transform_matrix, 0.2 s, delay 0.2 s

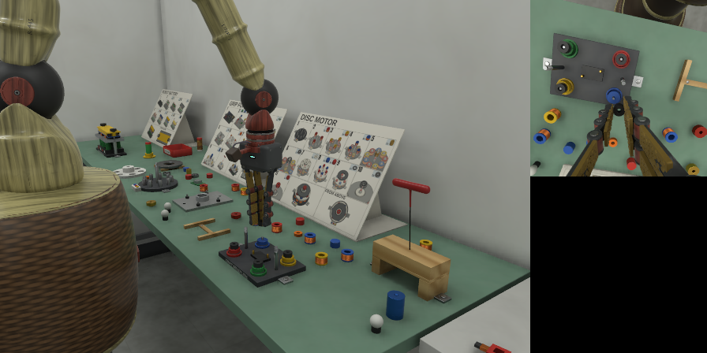R 482 -85 81, 1 1 -100, -37 93 0, 17. Base. Camera 98 -934 449, 40 87 -28, 91 -42 -1
matrix: -0.930 -0.368 0.005 0.482 -0.368 0.930 0.006 -0.085 -0.007 0.004 -1.000 0.081; gripper: 0.017
base: 0.000 0.000 0.000

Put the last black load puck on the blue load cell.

matrix: -0.943 -0.334 0.005 0.477 -0.334 0.943 -0.006 -0.096 -0.003 -0.007 -1.000 0.067; gripper: 0.000
